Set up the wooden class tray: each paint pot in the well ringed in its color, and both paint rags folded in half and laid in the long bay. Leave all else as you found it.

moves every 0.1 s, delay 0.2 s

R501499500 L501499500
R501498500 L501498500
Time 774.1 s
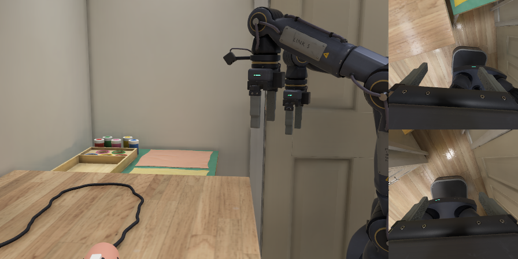C510 R578558562500600500545500589110e653513581 L542540488500600500545500589110e598514444

R501494500e500494500 L501494500e500494500
R501488500e500488500 L501488500e500488500
R501482500e500481500 L501482500e500481500
R501477500e500479500 L501477500e500479500
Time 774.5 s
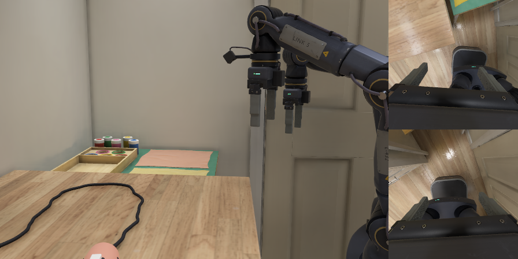C510 R578556562500600500545500589110e653513581 L542539488500600500545500589110e597513444

R501473500e499478500 L501473500e499477501
R501472500e499478500 L502472499e498478502
R501475500e499478500 L501474499e499478501
R501477499e500478500 L501476500e500478500
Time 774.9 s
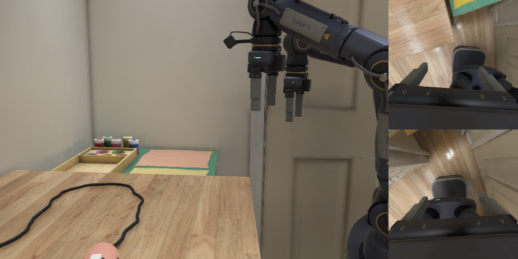C510 R578547562500600500545500589110e653505581 L542529488500600500545500589110e597505444

R501478499e500478500 L501478500e500478500
R501478500e500478500 L501479500e500478500
R501478500e500478500 L501478500e500478500
R501478500e500478500 L501477500e500478500
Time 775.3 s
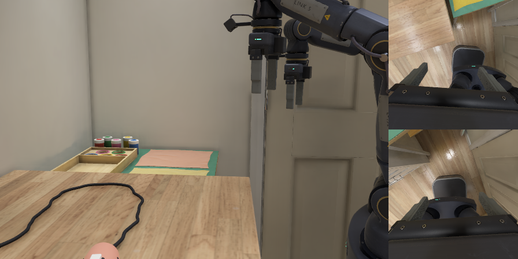C510 R578537562500600500545500589110e653496581 L542519488500600500545500589110e597496444

R501476500e500477500 L501475500e500477500
R501476500e500477500 L501477500e500477500
R501477500e500478500 L501478500e500478500
R501478500e500478500 L502478500e500478500
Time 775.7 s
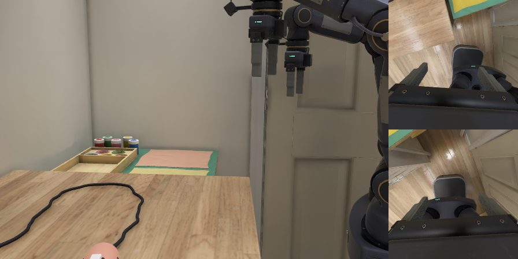C510 R578528562500600500545500589110e653486581 L542510488500600500545500589110e597487445

R501479499e500478500 L502478499e500478499
R502478499e500478500 L501477499e500478500
R502478500e500478500 L501478500e500478500
R501477500e500478500 L501477501e500477500
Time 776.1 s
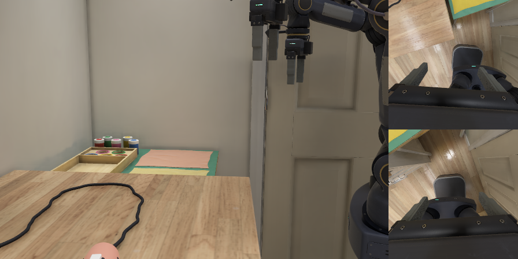C510 R578519562500600500545500589110e653477581 L542501488500600500545500589110e597478444

R501479500e500477500 L501479500e501477499
R501483500e501478501 L501483499e502478498
R501488500e501483501 L502488499e502483498
L502494500
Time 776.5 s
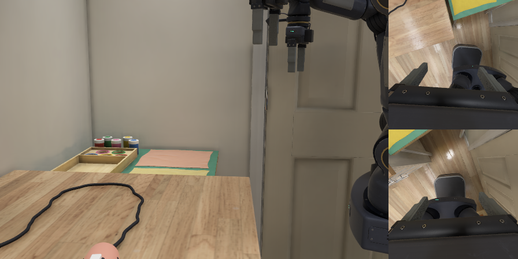C510 R578511562500600500545500589110e653468581 L542493488500600500545500589110e597469444

hold
hold
L501498500
hold
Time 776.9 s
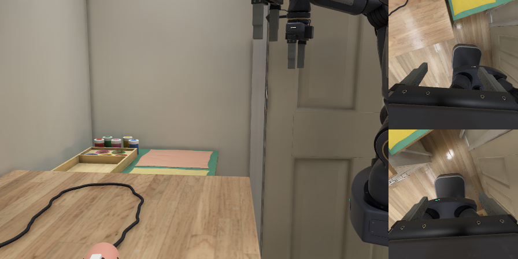C510 R578509562500600500545500589110e653464581 L542491488500600500545500589110e598464444

hold
B505499507
B516497519
B529496534
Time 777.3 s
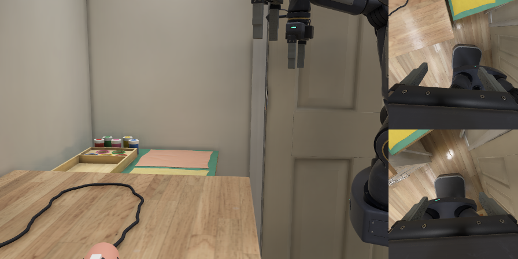C510 R578509562500600500545500589110e653464581 L542491488500600500545500589110e598464444

B542494549
B551494561
B559493570
B562493574
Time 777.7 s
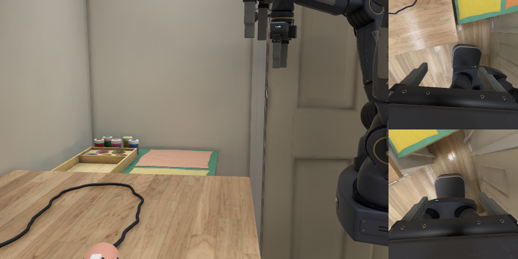C510 R562508561500600500535500594110e638464587 L534491484500600500535500594110e594464445

B566493579
B565493577
B561493572
B554493564
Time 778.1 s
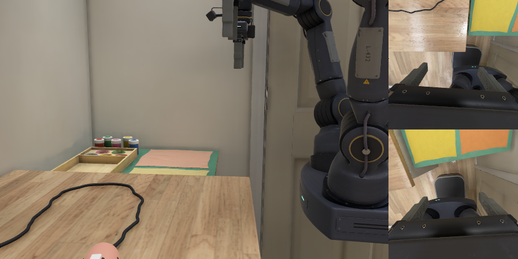C510 R530509554500600500515500599110e600464595 L518491473500600500515500599110e586464447

B544494553
B535495542
B521497526
B509499511
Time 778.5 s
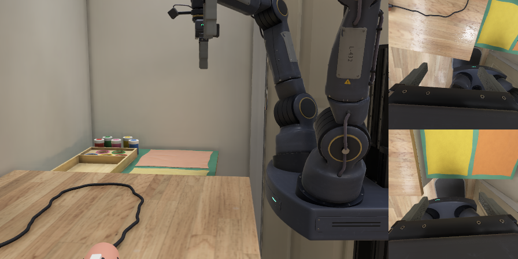C510 R505509543501600500498500600110e565464596 L508491461500600500497500600110e579464448

hold
hold
hold
hold
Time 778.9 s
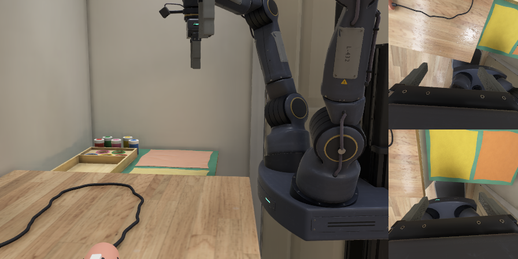C510 R501508541500600500494500600110e556464595 L507490458500600500494500600110e577464448

hold
hold
R500500502500501500496
R493506512501503502500
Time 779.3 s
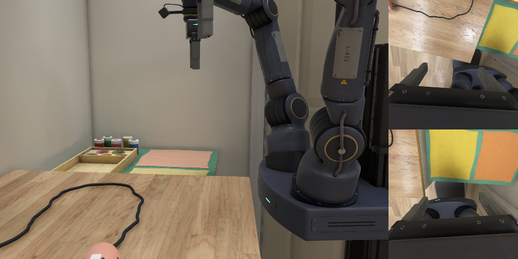C510 R501509541500600500494500600110e556464594 L506491459500600500494500600110e576464448

R485512523502506504489
R478518535502509506500
R472521542502512508494
R470523546503512509500
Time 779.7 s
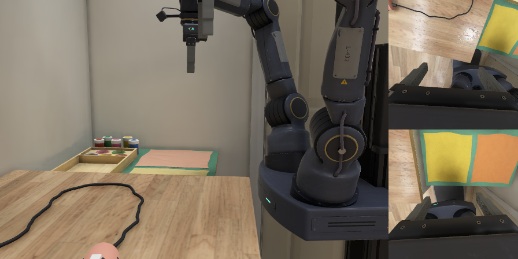C510 R496512547497600502500498600099e557464596 L506491458500600500494500600110e576464448

R470523547504513509493
R470523547504513508500
R470523546503513508493
R469523546503513509500
